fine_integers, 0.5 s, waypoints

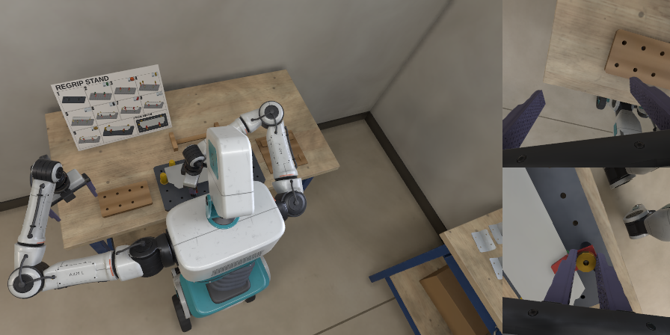R 321 3 72, 0 0 -100, -83 56 0, 27. L 354 422 169, 1 0 -100, 35 -94 0, 128. Base. Camera -234 197 1328, 39 -32 -87, -40 -90 15
32135,349,7245,14765,-27722,17,2728,35363,42203,16888,30869,5634,84,12783,0,0,0

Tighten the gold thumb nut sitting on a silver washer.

32115,364,7242,3682,-31244,52,2253,35373,42203,16886,30868,5633,83,12783,1,0,-2
